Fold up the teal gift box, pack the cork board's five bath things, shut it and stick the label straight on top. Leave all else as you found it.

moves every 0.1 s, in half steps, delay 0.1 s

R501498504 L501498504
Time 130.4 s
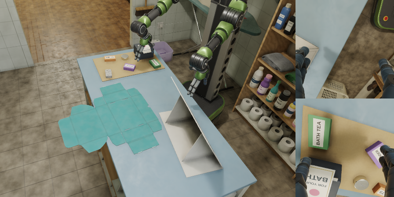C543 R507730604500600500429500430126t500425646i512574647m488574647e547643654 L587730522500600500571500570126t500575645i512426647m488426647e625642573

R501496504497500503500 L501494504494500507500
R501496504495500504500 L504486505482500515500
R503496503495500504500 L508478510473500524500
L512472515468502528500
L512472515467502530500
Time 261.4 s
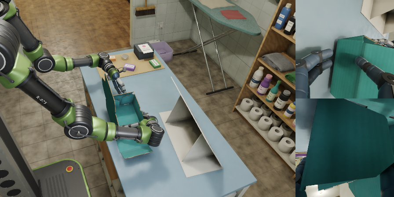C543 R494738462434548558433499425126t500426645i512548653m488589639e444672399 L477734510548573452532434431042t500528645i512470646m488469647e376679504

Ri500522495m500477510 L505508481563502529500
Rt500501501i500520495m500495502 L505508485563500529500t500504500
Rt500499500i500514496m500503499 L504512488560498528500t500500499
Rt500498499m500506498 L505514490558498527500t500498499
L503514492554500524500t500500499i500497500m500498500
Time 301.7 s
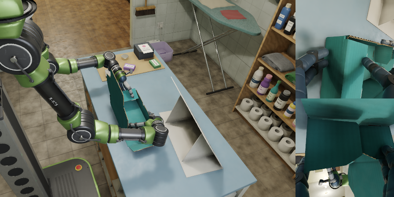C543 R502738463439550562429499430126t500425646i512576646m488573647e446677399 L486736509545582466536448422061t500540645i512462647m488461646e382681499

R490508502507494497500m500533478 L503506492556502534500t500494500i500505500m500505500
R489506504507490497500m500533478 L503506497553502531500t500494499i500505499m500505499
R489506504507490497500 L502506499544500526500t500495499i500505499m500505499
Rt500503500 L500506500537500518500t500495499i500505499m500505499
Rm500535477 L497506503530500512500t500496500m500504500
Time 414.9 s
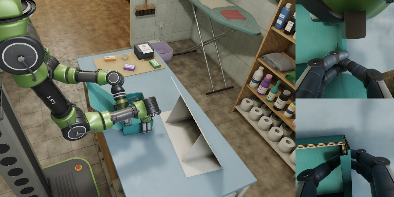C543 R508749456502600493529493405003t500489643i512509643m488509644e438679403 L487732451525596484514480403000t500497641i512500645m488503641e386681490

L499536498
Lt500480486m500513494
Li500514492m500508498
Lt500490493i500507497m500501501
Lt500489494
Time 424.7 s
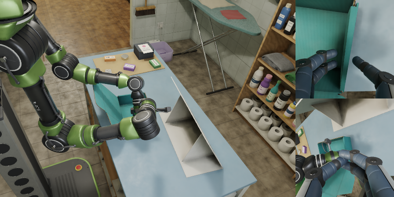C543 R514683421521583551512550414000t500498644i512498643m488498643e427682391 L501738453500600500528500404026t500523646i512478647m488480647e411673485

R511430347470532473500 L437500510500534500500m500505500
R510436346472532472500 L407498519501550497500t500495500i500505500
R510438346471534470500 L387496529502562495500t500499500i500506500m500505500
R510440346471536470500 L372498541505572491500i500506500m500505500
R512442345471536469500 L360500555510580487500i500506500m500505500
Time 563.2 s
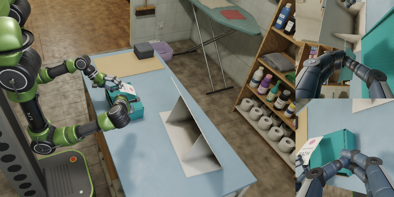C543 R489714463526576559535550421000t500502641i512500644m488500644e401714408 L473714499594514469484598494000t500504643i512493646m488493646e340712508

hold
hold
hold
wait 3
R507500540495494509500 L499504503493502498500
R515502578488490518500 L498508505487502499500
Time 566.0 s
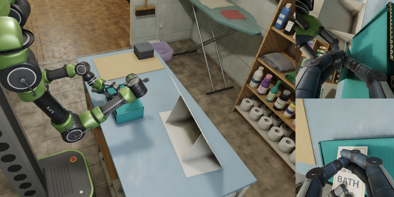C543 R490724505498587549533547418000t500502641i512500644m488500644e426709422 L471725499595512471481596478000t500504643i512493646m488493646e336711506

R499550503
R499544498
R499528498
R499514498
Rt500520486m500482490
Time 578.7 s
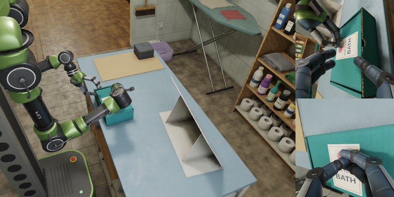C543 R473731495497587550536547420000t500503641i512500644m488496642e408713412 L440722504587539469453586478033t500526646i512475647m488475646e321705496

R507522495t500514491i500488493m500491495 L537470661513500473500t500513500i500488500m500488500
Ri500488493 L537472666513500473500t500504500i500496500m500497500
R499500503t500518488i500485491m500488493 L533482650512498476500t500509500i500491500m500491500
R494488511t500520486i500483490m500486491 L530492626511498479500t500503500i500497500m500497500
R482486537 L519498587507498484500t500512500i500488500m500488500
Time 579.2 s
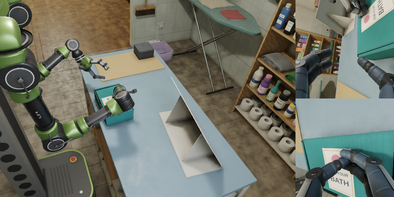C543 R475733493497587550536547420000t500502641i512500644m488496643e409713412 L448715535592525471470594486047t500533646i512468647m488468646e344712496

R471488558t500519487i500484491m500486492 L510500554505498490500t500518500i500482500m500482500
R472506554 L501498525t500524500i500475500m500475500
R481520533 Lt500527499i500475500m500473500
R492522512t500519488m500487492 L498498501502500499500t500522500i500476500m500476500
R498512501 L499500498i500483499
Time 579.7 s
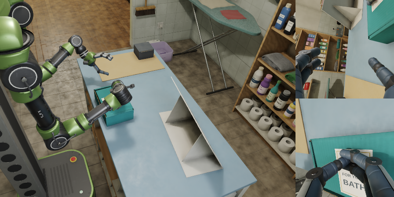C543 R472733502497587549536547420000t500502641i512500644m488496643e410713414 L451715548594519472477597488107t500563646i512439647m488438647e351713501

R496500495t500520487i500483490m500486491 Lt500508499m500492499
R489488487t500519487m500486492
R468488461t500518488i500485491m500487492 Lm500499500
R450492438t500516490i500487493m500489494 Lt500501500
R454508443i500486493
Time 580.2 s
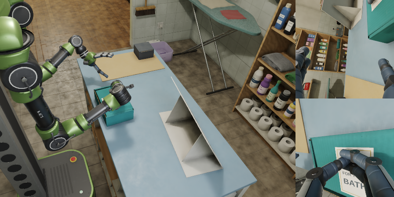C543 R470732501497587549536547419000t500502641i512500644m488496643e408713412 L452715548594519472477597489126t500574645i512426647m488426646e351713501

R472522468t500517489i500486492m500488493
R492522490t500515491i500487493m500490494
R500512500t500514492i500488494m500491495
R496500500t500515490i500487492m500489494
R487488501
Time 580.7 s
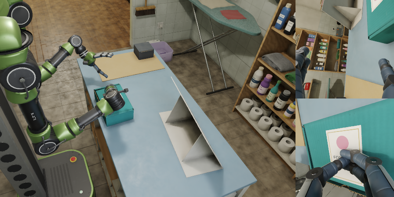C543 R464733494498587550536547420000t500502641i512500644m488497643e401713408 L451715547594519472477597489126t500575645i512426647m488426647e351713501

R455488500t500515491i500487493m500490494
R425492501t500516489i500486492m500489493
R428512498m500488493
R454524499
R484524498t500518489i500485492m500487493
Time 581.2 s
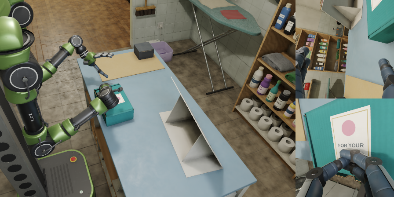C543 R455732494497587549536547419000t500502641i512500644m488497643e395713404 L452715547594519472477597489126t500575645i512426647m488426647e351713501

R497514499t500519488i500484491m500486492
R500500496t500520486i500483490m500485491
R504488488t500518488i500484491m500487492
R518486463t500517489i500485492m500488493
R528492440t500515490i500487493m500490494
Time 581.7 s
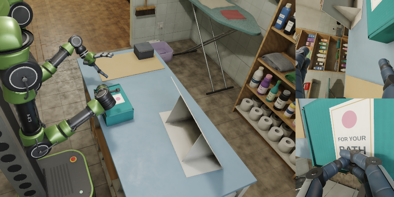C543 R454733494497587550536547420000t500502641i512499644m488496643e394713402 L451715548594519472477597489126t500575645i512426647m488426647e351713501

R525510443t500516490m500489494
R514524464
R504522488t500517489i500486492m500488493
R500512496
R501486497t500519488i500485492m500487493
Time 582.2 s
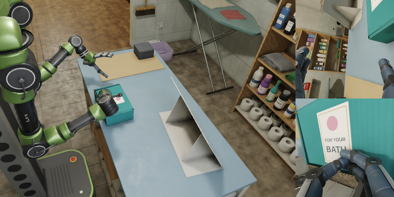C543 R458733485497586550536548420000t500501641i512499644m488496643e392713403 L451715547594519472477597489126t500575645i512426647m488426647e351713501

R505456491i500485491m500487492
R522428468502504495500t500517489i500486492m500488493
R542414438506508489500t500514492i500488494m500490495
R563422409511512483500t500505496i500496497m500498498
R577432395513514478500t500497501i500502500m500504501
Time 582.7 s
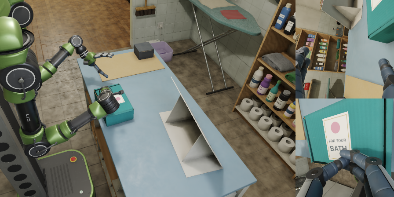C543 R461725481500586551536547420000t500502641i512500644m488497643e393713404 L452715547594519472477597489126t500575645i512426647m488426647e351713501

R587450387515514477500t500481504i500516502m500519503
R589464388514514475500t500489504i500508502m500511503
R581482395513514478500t500481504i500515502m500518503
R568494411510512481500t500477503i500518501m500521503
R546500441t500474501i500524501m500526501
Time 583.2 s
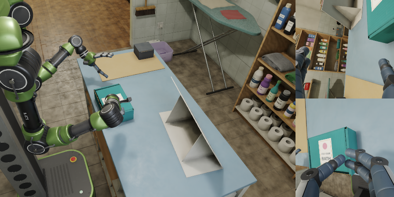C543 R478714459519579558536550421002t500490645i512510646m488509646e395713408 L452715547594519472477597489126t500575645i512426647m488426647e351713501

R523500470t500472500i500528500m500528500
R505500491501502497500t500472500i500529500m500530500
R499500498t500472500i500529500m500530500
Rt500474500i500526500m500529500
Rt500476500i500523500m500523500
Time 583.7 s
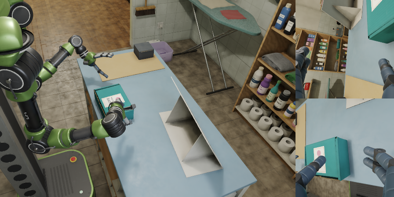C543 R484714451525576560536550421080t500451646i512548647m488547647e397713409 L452715547594519472477597489126t500575645i512426647m488426647e351713501

Rt500485500
Rt500490499i500511499m500510499
L497498499
hold
hold
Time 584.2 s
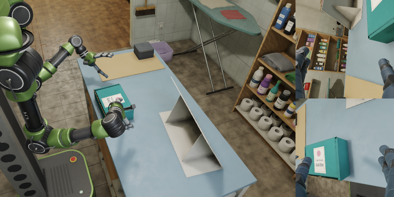C543 R484714451525576560535550421126t500426646i512573647m488573647e396713409 L452715547594519472477597489126t500575645i512426647m488426647e351713501

hold
hold
hold
hold
hold
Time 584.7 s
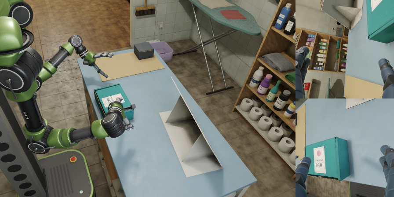C543 R484714451525576560535550421126t500425645i512574646m488575646e396713409 L451715547594519472477597489126t500575645i512426647m488426647e351713501

hold
hold
hold
hold
hold
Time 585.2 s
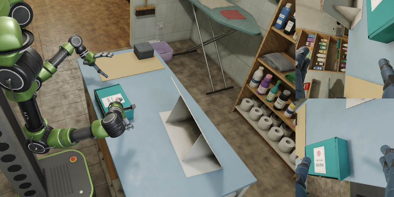C543 R484714451525576560535550421126t500425645i512574646m488575646e396713409 L451715547594519472477597489126t500575645i512426647m488426647e351713501

done
